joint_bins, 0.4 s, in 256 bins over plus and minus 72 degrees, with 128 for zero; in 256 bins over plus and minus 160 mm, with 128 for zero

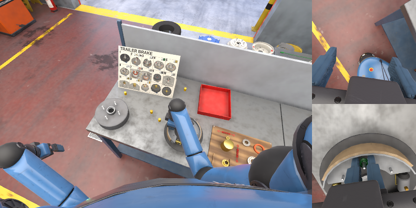R joints -8 0 102 0 -103 -52, 435 -168 80, 0 0 -100, 87 -50 1, 15. L joints 43 -6 130 7 -109 -20, 346 431 198, 26 10 -96, 34 -94 0, 94. Torso joints 837. Base. Camera 99 -12 879, 53 -9 -84, -17 -99 0

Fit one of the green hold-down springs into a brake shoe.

128 128 128 128 128 128 81 128 128 128 128 128 128 255 128 128 128 128
